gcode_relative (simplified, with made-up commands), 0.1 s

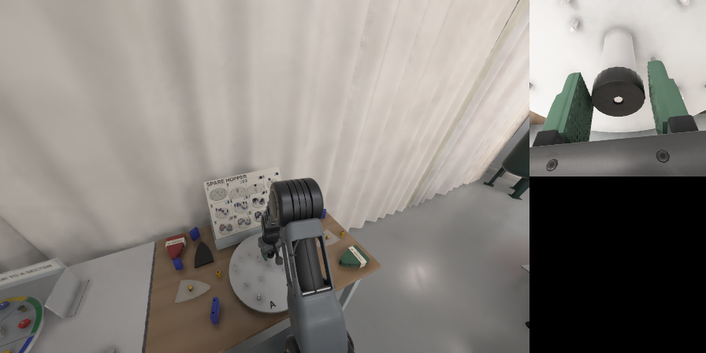R 458 -79 927, 0 0 -100, -8 100 0, 49. Base. Camera 22 132 1643, 78 -33 -54, -39 -92 0

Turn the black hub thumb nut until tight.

G91 G1 X-0.2 Y-0.5 Z0.9 A0.0 B0.0 C11.6 S49.0
